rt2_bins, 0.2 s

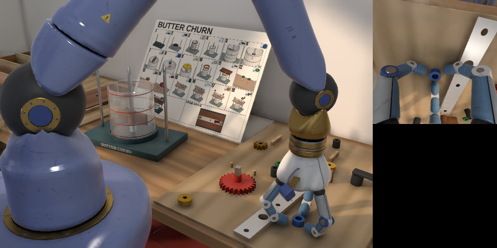R 383 -245 10, 0 0 -100, 38 92 0, 35, tips 0 -26 133, 22 13 133, -22 13 133. Base. Camera -221 -488 475, 70 59 -39, 64 -77 -1

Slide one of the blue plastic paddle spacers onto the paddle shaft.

0 128 128 126 128 128 128 190 128 128 128 128 128 128 128 128 128 128 128 128
